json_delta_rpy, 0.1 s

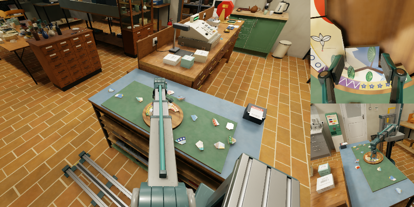R 428 -534 847, 0 0 -100, -12 99 0, 65. Base. Camera 4 103 1601, 43 -60 -68, -81 -59 0

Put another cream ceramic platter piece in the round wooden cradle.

{"arm": {"position": {"x": 0.0, "y": 0.0, "z": 5.0}}}
